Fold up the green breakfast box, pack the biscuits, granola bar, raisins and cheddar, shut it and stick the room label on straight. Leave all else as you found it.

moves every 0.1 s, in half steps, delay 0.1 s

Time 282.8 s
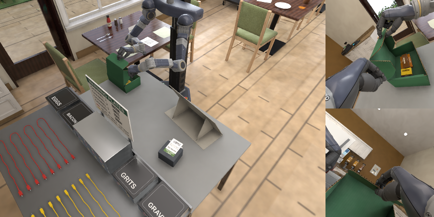C547 R418750613436544437469410469000t515541624i524554625m506554626r490540562l479539556e426772722 L443764578476597510590526465000t516450621i525453624m506454623r490457556l478458551e533757600

R539554541478500521500r500500497l500500498e528524545
R532554533482500519500
R527550527489500514500r500501497l500501498
R522546520493500509500
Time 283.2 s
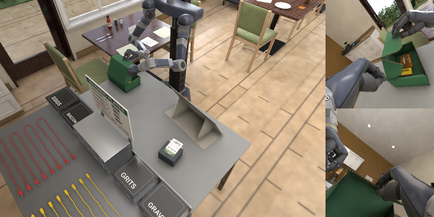C547 R426758622431521431485402485000t515541624i524554625m506555626r491540559l479539554e432777732 L443764578476597510590526465000t516450621i525453624m506454623r490457556l478458551e533756600

R516544515492500507500
R508534509498500503500t505535481r499501499l500501499
R502514504500500500500
hold
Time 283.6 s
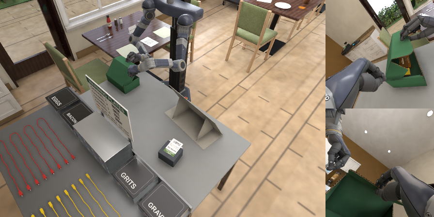C547 R430765625430513430491401491000t515541624i524554625m507554626r490541557l478541552e433778734 L443764578476597510590526465000t516450621i525453624m506454623r490457556l478458551e533756600

Rr500501499l500501499
hold
R502512504503502500500 L483500512498498496500e494490495
R507526511502502501500 L460500524496494492500
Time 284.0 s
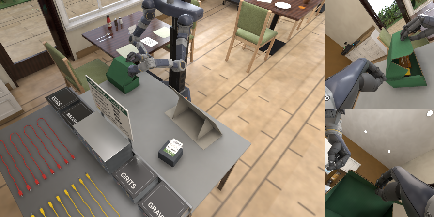C547 R430765625430513430491401491000t515541624i524554625m507554626r490542556l478542551e433778733 L443764578476597510590526465000t516450621i525453624m506454623r490457556l478458551e533756600

R510536513499502502500 L436500539496492486500
R507540513499502502500 L418502552494490482500
R507536511499500502500 L409506560492490481500
R505534509499500502500 L411512564492490484500
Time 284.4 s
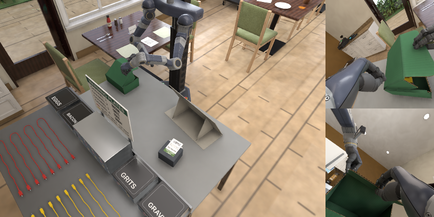C547 R433772627429509430494400493000t515541624i524554625m507554626r490542556l478542551e435779734 L426765588489599504595512471000t516450621i525453624m506454623r490457556l478458551e520750600

R503524505 L424520567495494491500
L439528567e458496520
L460534557500500500500
L477536545
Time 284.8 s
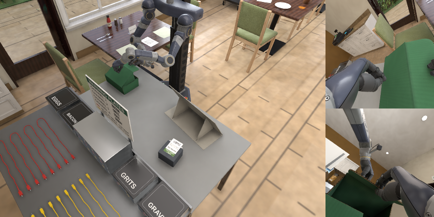C547 R433775628429508430494400494000t515541624i524554625m507554626r490542556l478542551e436780734 L412771601494600502596506473000t516450621i525453624m506454623r490457556l478458551e510748604

L494534533
R499502502t505532483i496486493m498482490r500501500 L505528522
R503504505508502493500t502515494i498493497m499492496 L510518510
R508506512517502482500t500499500i501500500m500501500r500499500
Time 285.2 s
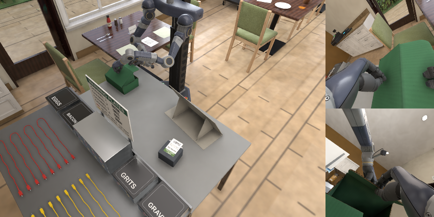C547 R433775628429509430494400493000t515541624i522554625m507554626r490543556l478542551e436780734 L411777606493600502596507473000t516450621i525453624m506454623r490457556l478458551e511752606

R513512516523500475500t500498500i501502500m500502500r500499500
R515518517526500474500t500498500i501503500m500503500
R513514513526500474500t500498499i500503499m500503499
R508504506527500473500t500492499i500508500m500507499r500499502l500499501
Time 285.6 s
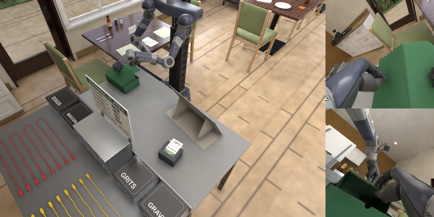C547 R436779631432533434477406477008t515536625i524558625m507559626r490542556l478542551e437780739 L411777607493600502596507473000t516450621i525453624m506454623r490457556l478458551e511753606

R502506501526500474500t501483498i501518499m500515498r500499506l501498505
R497514498520500478500t501476498i499523499m499520498l500499504 L503500502
R492522494515500484500t500485500i500513500m499519498l501498504 L503502502
R490524490510500490500t500495501i499503501m499513499r500500502l501498503 L503504502
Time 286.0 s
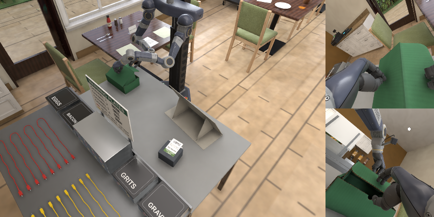C547 R436783631440555442461417461047t516517623i524579624m506578624r490541562l478540555e439781741 L412777607493600502596507473000t516450621i525453624m506454623r490457556l478458551e511753606

R493516492i500497501r500500502l501499503
R495506496501500498500m500496501r500500502
Rt500501500i500498500m501492502r500500502
Rr500500502l500500501
